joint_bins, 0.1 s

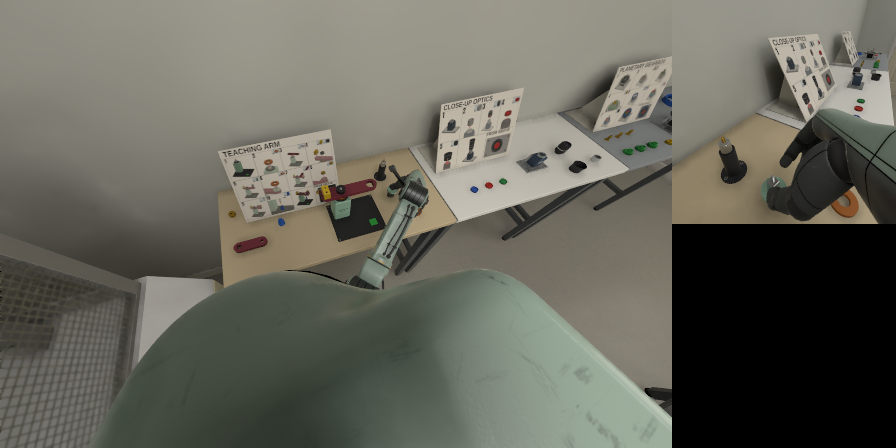R joints 65 20 90 10 -60 37, 443 -586 114, 58 -1 -81, -1 -100 1, 18, tips 19 31 149, 20 82 150, 8 52 89, -13 49 80. Torso joints 726. Base. Head -34 60. Camera 85 -38 830, 41 -28 -87, -56 -83 0

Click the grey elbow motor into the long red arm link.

126 123 131 120 135 146 39 128 128 128 128 128 128 128 128 128 128 128 128 128 128 128 128 128 128
